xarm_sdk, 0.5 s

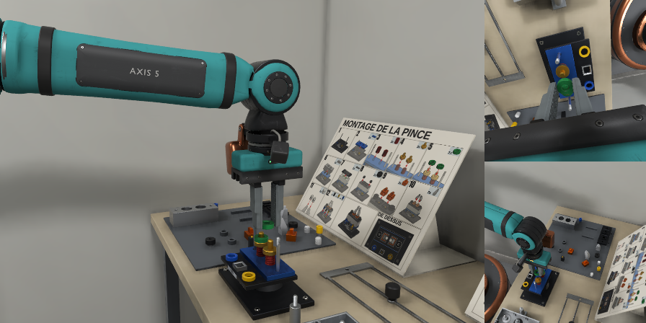R 597 -128 134, 0 0 -100, -99 17 0, 24. Camera 221 -653 364, 52 83 -19, 85 -53 -1
arm.set_servo_cartesian([596.8, -127.8, 133.8, -180.0, 0.1, -99.9])
arm.set_gripper_position(182)

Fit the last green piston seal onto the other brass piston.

arm.set_servo_cartesian([598.7, -136.5, 122.4, -179.8, -0.2, -99.9])
arm.set_gripper_position(0)
